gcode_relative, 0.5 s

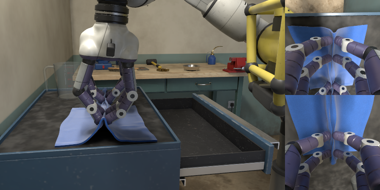R 670 116 1023, 10 3 -99, 95 30 10, 2, tips 30 -15 232, 29 12 231, -29 14 231, -29 -13 231. L 612 301 1023, 9 2 -100, 95 29 10, 1, tips 29 15 232, 29 -12 230, -29 -13 231, -29 13 231. Camera 404 945 1242, 16 -96 -24, -99 -16 0

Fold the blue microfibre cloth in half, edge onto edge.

T1 G91 G1 X29.3 Y8.8 Z53.8 A3.0 B-8.8 C-0.3 S0.0
T2 G91 G1 X29.1 Y8.9 Z53.3 A3.1 B-8.9 C-0.3 S0.0
